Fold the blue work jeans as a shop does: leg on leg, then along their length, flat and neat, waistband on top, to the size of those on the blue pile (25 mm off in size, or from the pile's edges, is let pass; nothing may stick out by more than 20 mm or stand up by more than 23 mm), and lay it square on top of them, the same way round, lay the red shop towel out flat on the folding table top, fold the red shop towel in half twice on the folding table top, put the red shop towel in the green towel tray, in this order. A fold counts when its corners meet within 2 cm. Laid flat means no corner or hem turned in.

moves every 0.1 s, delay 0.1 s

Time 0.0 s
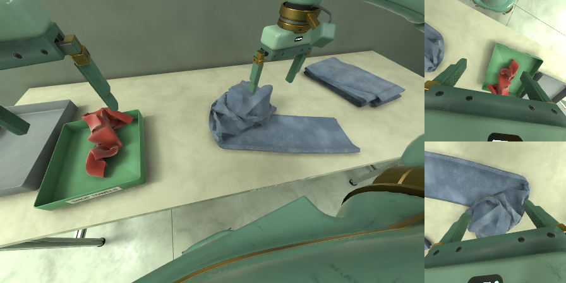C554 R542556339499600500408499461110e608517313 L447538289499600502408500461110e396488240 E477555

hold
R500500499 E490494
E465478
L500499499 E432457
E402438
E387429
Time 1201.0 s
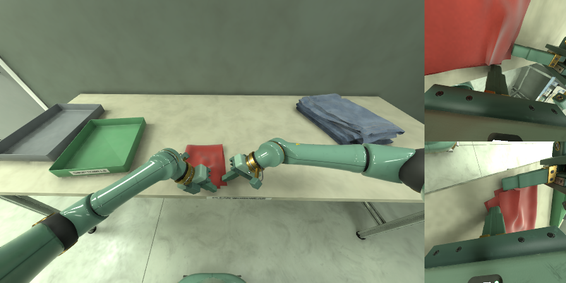C545 R513623322433574499426433499000e609558290 L506623310566575499575434499000e410597270 E500546

L501497501499500500500
L501497502
L501498503
L501499504
L501499504
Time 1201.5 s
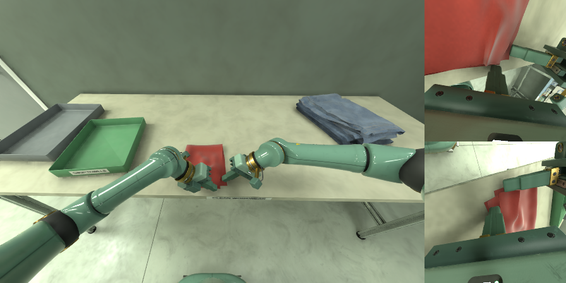C545 R513623322433574499426433499000e609558290 L506622311566575499575434500000e411596271 E500546

L501500502
L500502500
L500504500
L500504500
L501503500
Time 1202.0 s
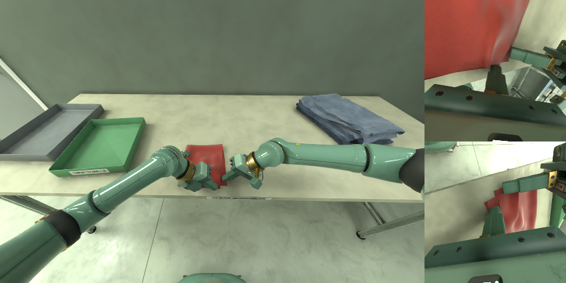C545 R513623322433574499426433499000e609558290 L507623312566575499575434500000e411596271 E500546

hold
hold
L501502499
L502502499
L504503499
L504503499
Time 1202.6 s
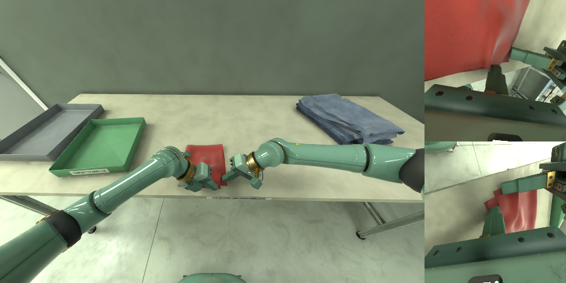C545 R513623322433574499426433499000e609558290 L508623312566575499575434500000e412597271 E500546

L504503500
L504503500
L504503499
L504503499
L504503499
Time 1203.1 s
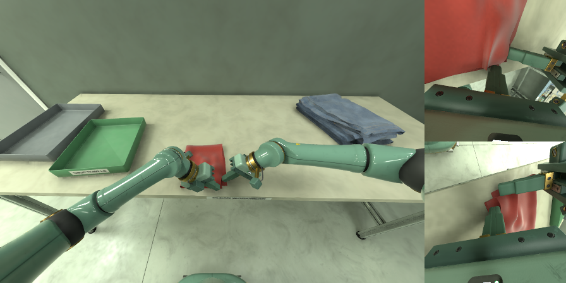C545 R513623322433574499426433499000e609558290 L509623312566575499575434500000e413597272 E500546

L504503498
hold
L502503499
hold
hold
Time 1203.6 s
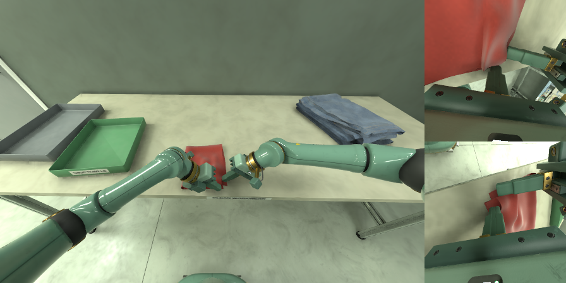C545 R513623322433574499426433499000e609558290 L510623312566575499575434500000e414597272 E500546

hold
L502503499
L504503500
L505503500
L505503501
L504503501
